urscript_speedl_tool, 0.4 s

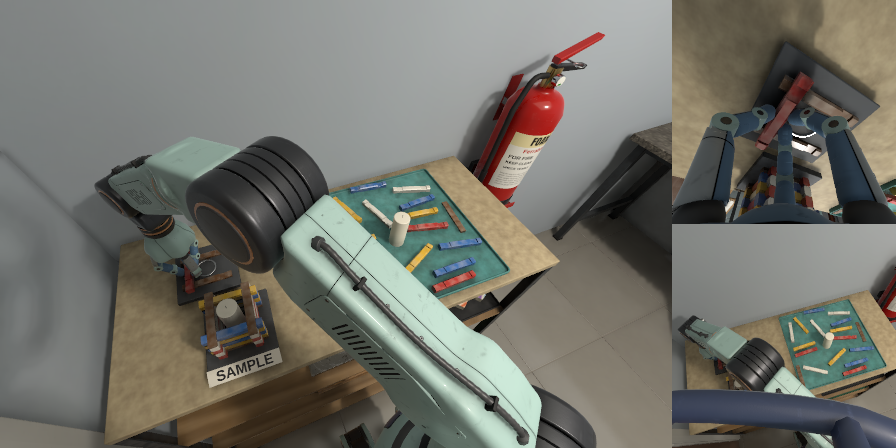R -339 603 360, 1 100 -1, 93 -1 36, 15, tips 0 -20 147, 9 8 145, -11 8 145. Base. Head -22 51. Camera 1533, 0 77 63, 100 0 0

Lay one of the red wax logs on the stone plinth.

speedl(in_tool([0.000, 0.000, 0.004, 0.00, 0.00, 0.00]), a=5)
rq_move(254)
set_thumb([0.000, -0.011, 0.005])
set_index([0.003, 0.008, 0.004])
set_middle([-0.003, 0.007, 0.004])
set_base([0.000, 0.000, 0.000])
set_head([0.00, 0.00])
